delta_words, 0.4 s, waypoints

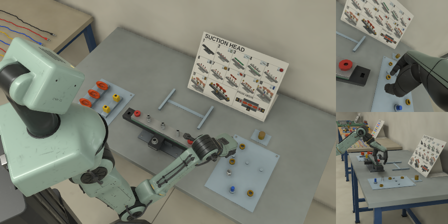R 166 1202 652, -1 100 0, 74 0 67, 18, tips 20 30 149, 20 82 151, 8 52 90, -13 49 80. Base. Camera 1326, -3 81 59, 100 4 0

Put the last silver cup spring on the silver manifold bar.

R right 56 down 39 near 37 cw 4 close 1t500500500i500499500m500500500r500500500 B500500500
